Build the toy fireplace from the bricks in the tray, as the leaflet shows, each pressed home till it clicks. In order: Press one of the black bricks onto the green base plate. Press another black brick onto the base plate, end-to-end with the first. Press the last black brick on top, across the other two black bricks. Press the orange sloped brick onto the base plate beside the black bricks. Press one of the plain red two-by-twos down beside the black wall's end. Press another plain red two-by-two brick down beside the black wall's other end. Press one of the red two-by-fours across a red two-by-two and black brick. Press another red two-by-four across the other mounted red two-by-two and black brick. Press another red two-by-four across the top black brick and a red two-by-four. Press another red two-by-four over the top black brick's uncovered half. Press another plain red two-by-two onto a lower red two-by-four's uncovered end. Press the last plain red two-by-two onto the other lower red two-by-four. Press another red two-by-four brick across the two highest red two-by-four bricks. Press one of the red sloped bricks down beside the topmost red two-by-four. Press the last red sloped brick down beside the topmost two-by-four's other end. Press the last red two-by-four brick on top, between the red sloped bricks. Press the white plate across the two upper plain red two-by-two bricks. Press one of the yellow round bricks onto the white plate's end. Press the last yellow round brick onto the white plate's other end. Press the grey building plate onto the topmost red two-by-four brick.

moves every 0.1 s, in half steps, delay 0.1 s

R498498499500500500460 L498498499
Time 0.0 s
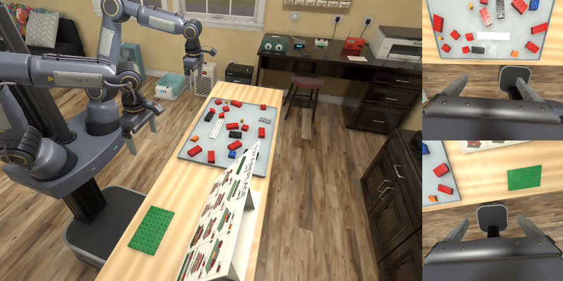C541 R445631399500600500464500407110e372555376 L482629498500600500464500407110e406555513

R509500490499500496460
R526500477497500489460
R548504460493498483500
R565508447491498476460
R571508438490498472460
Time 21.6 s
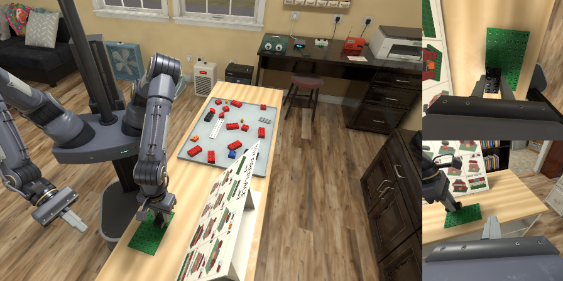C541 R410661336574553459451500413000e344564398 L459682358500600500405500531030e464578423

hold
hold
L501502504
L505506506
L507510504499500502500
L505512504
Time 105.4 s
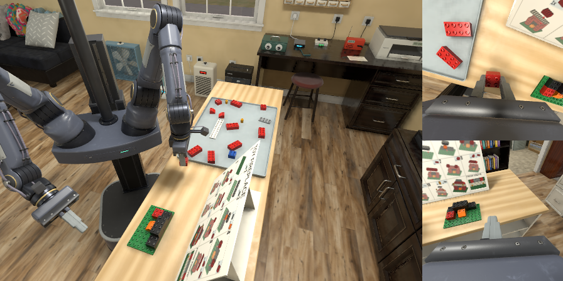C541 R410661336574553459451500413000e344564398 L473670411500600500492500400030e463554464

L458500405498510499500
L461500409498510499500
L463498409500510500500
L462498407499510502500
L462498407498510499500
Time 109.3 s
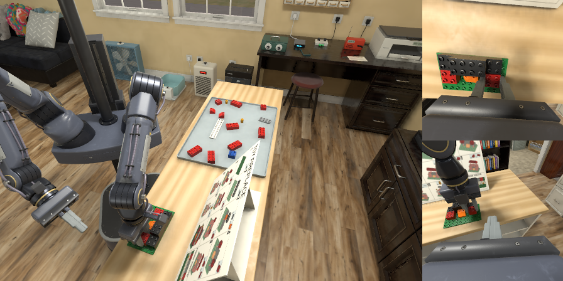C541 R410661336574553459451500413000e344564398 L446686343500600500468500405030e452587410

L501516502e508514494
L501516504
L501516504
L501518504
L501520504
L501522504
hold
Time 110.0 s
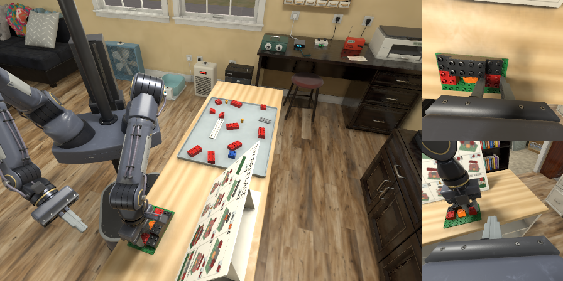C541 R410661336574553459451500413000e344564398 L446687343500600500467500405030e453588410

hold
L501516504
L501512504
L501508504
L499502504
L499500504
L499496504
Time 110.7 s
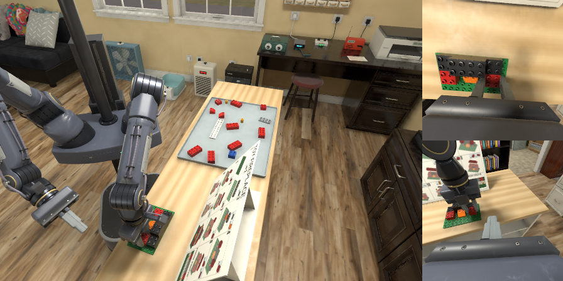C541 R410661336574553459451500413000e344565398 L446687343500600500467500405030e453588410

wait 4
L501500502
hold
hold
L499498502
hold
L499498502500500500514
L499498502500500500506
hold
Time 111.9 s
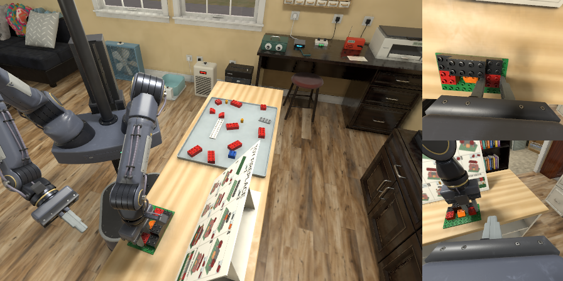C541 R410661336574553459451500413000e344564398 L446687343500600500467500405030e453588410

hold
hold
hold
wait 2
L499476504
L500452506
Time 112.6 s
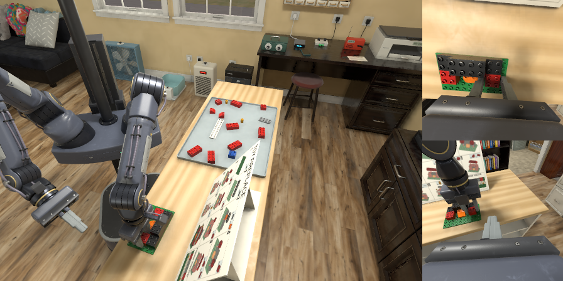C541 R410661336574553459451500413000e344564398 L446686343500600500468500405036e453588410

L507432517500502500500
L512430529500506500500
L510454522
hold
L499500502
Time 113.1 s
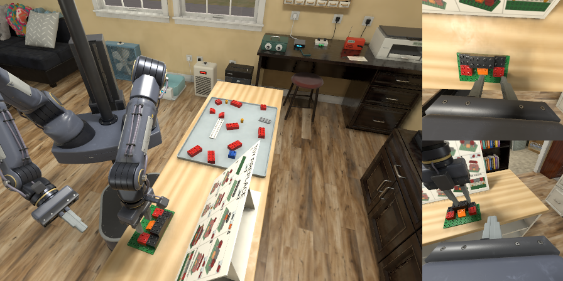C541 R410660336574553459452500413000e344564398 L448672347500600500465500406036e454578417

hold
L501498509500502500536
L517498539500508500500
L536500572500514500500
L546498587500518500500
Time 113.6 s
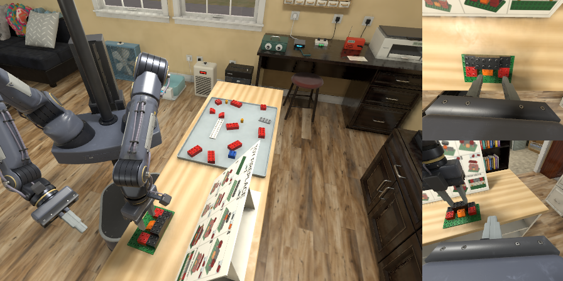C541 R410661336574553459452500413000e344564398 L451672352500600500461500408050e456577420

L549498592500518500500
L548498590500518500500
L548498588500518500500
L549496586500518500500
L549496586500518500500
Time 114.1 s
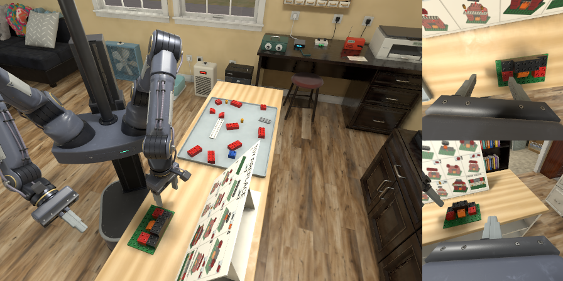C541 R410661336574553459452500413000e344564398 L464672377500600499446499416072e465566437

L545498585502518501500e524484564
L546498587502518499500e520484565
L546498587501518498500
L546498587500518500500
L545498585500516500500
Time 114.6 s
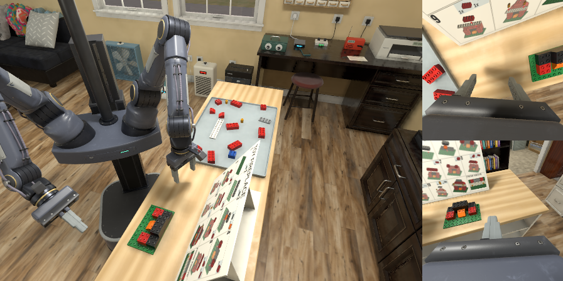C541 R410661336574553459452500413000e344565398 L477672400500600499432500427072e470560456

L544500587502516501500
L544500587502518501500
L546500589500518500500
L546498587501518498500
L546496587501518498500
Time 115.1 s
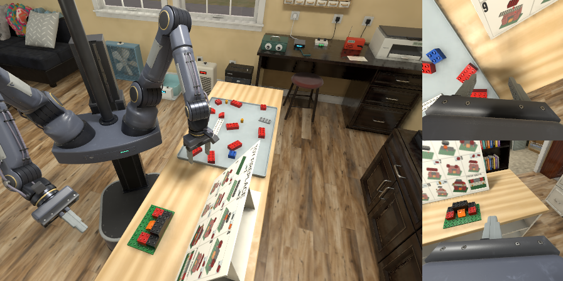C541 R410661336574553459452500413000e344565398 L490672423500600499421499439072e469556472

L546498587500518500500
L544498587500518500500
L544498587502520499500
L546498587502520499500
L546500587500518500500
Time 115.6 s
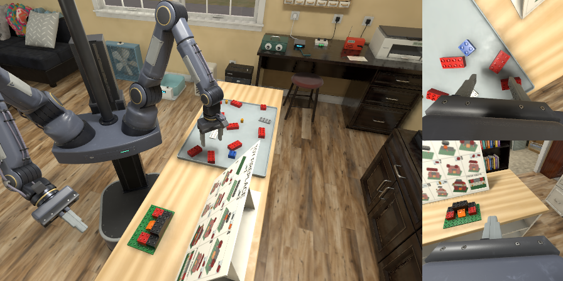C541 R410661336574553459452500413000e344565398 L503672447500600500411500454072e465554482

L545500585500518500500
L546498587501518498500
L546498587501518498500
L550498589500518500500
L550498589500518500500
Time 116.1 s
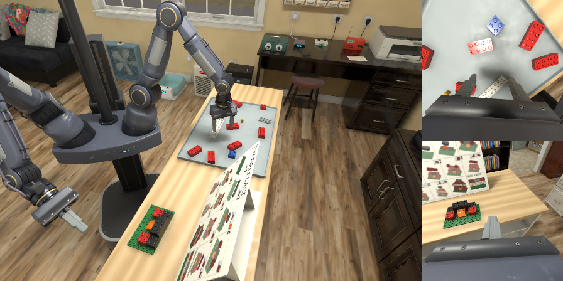C541 R410661336574553459452500413000e344565398 L516672471500600500405500469072e465554484

L548498588501520498500
L546502587501518498500
L534518567502514501500
L520532544502510501500
L508534521
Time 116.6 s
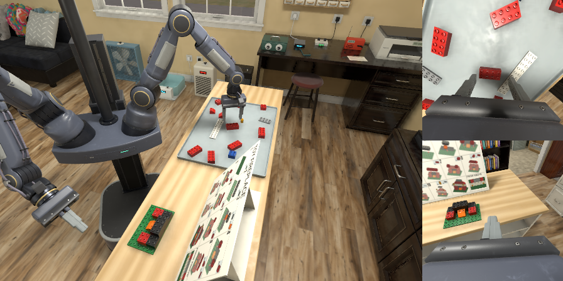C541 R410661336574553459451500413000e344565398 L528675491499600500401499484072e473559485

L500528508
L495516503
L496504501
hold
hold
hold
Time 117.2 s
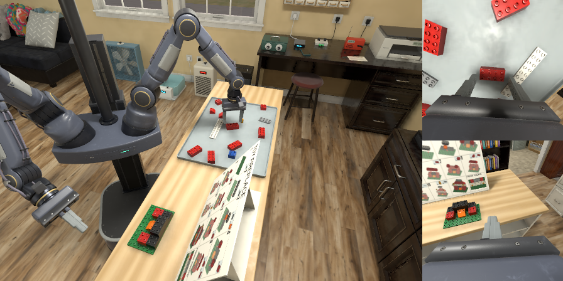C541 R410661336574553459451500413000e344565398 L528680493500600500401500485072e478562486

L498506499
L499516498
L501524498
L500526500
L499522502
L498514501
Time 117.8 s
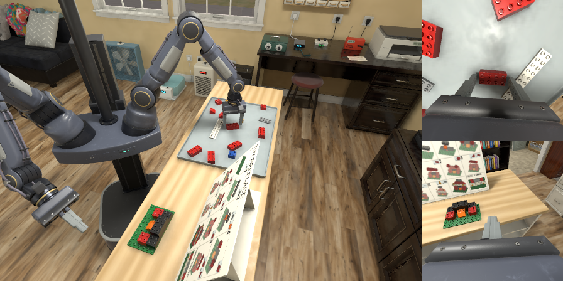C541 R410661336574553459451500413000e344565398 L529685492500600500401500485072e481564485

L498506501
L498500501
hold
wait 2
L498498501500502500460
L498498501500502500460
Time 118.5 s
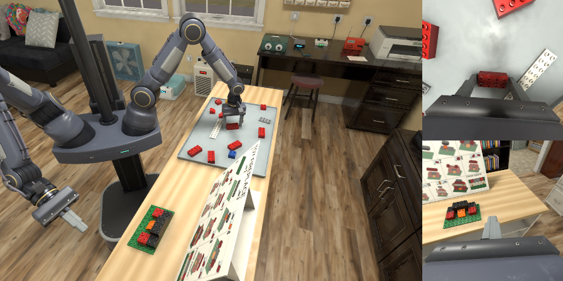C541 R410661336574553459451500413000e344565398 L528687492500600500401500485072e482565485

L498498501498500499460
hold
L499498502501500498460
L500498500501500498490
L498498499500500500490
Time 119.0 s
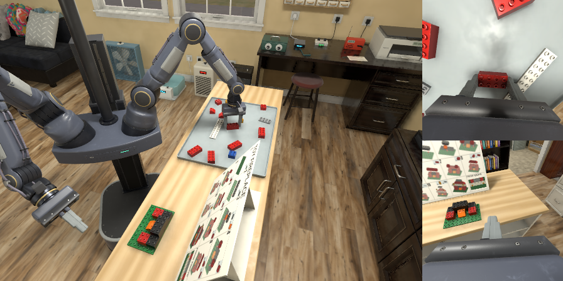C541 R410661336574553459451500413000e344565398 L529687493500600500401500485062e482565485

L498498501500500500490
L498498501500500500500
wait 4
L498476501
L496452499
L490434486
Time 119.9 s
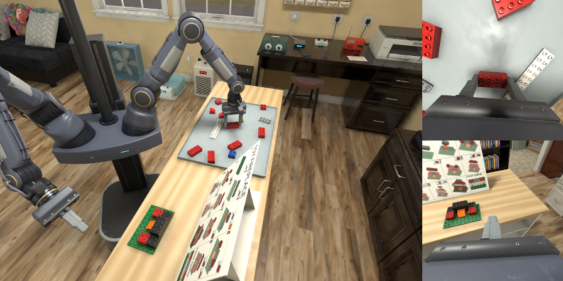C541 R410661336574553459451500413000e344565398 L529684492500600500401500485062e481564485

L480432471500504500500
L466452448500506500500
L454478425500508500500
L451494416499510502500
L454496413499510502500
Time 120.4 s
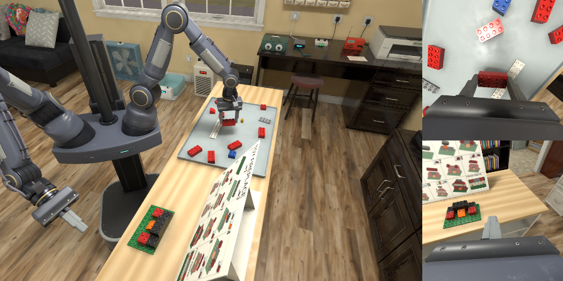C541 R410661336574553459451500413000e344565398 L521672479500600500400500490062e468556485

L454496417500508500500
L452498416498508499500
L451498416498510499500
L449498415500510500500
L451498416500510500500
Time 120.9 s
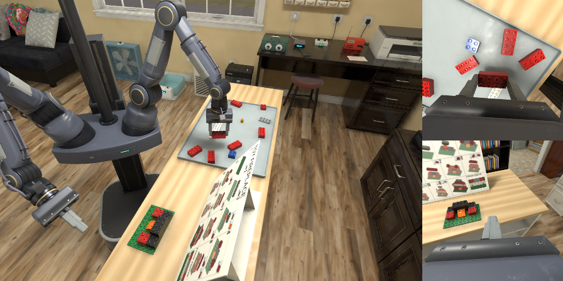C541 R410661336574553459451500413000e344565398 L508672455501600500400501499062e465554484

L452498416499508502500
L452496416499508502500
L451494414498510499500
L451494416498510499500
L452496418500508500500
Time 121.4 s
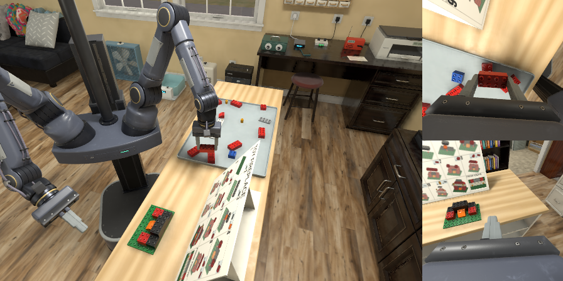C541 R410661336574553459451500413000e344565398 L495671431500600500400500508062e467555478

L453498421500508500500
L451498420499510502500e521516458
L451496420498510501500
L451496420498510499500
L449496415500510500500
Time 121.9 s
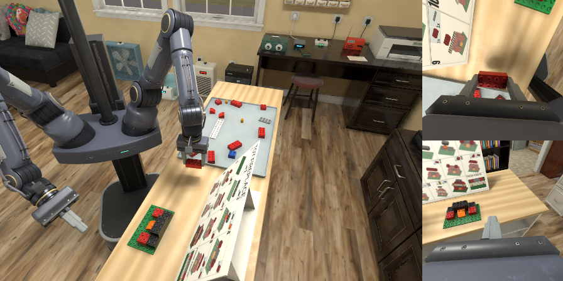C541 R410661336574553459451500413000e344565398 L483670409500600500401500516062e471558467

L451496416500508500500
L450498418498508499500
L449498420498510499500
L451496416500510500500
L452496416500510500500
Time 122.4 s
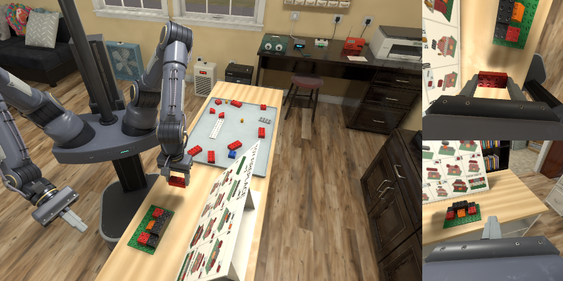C541 R410661336574553459451500413000e344565398 L469670386500600500403500525062e472564450

L451498414498510499500
L450502418498508499500
L464522441500506500500
L481542467
L493544488
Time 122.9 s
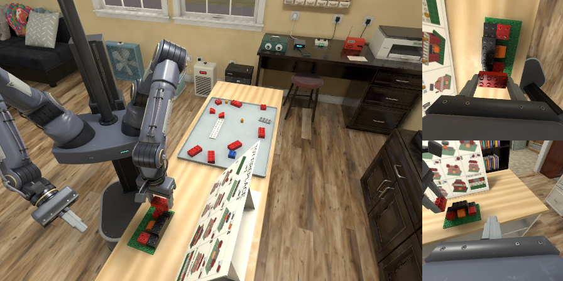C541 R410661336574553459451500413000e344564398 L458673366500600501405500532062e468572432

L498532499498500501500
L499518504
hold
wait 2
L500500500
L501502498500502500500
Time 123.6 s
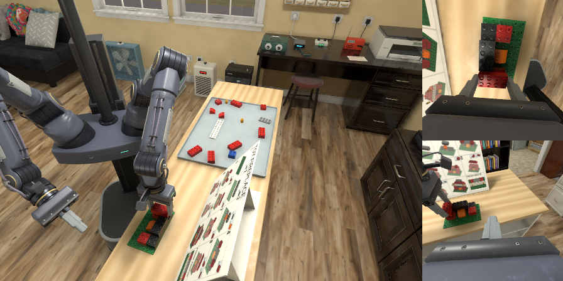C541 R410661336574553459451500413000e344564398 L458680365500600500405500532062e469576428

L501504498
L500504500
hold
hold
hold
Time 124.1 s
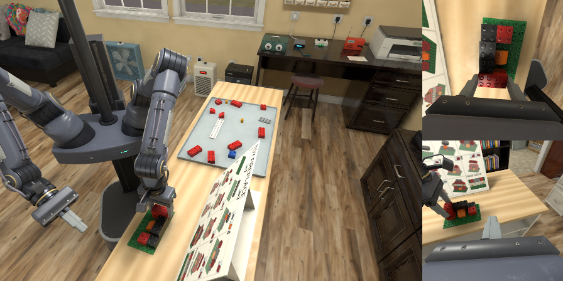C541 R410661336574553459451500413000e344564398 L458681364500600500406500533062e469577428

hold
L497498503
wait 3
L498500499
hold
L498502501
L499502502
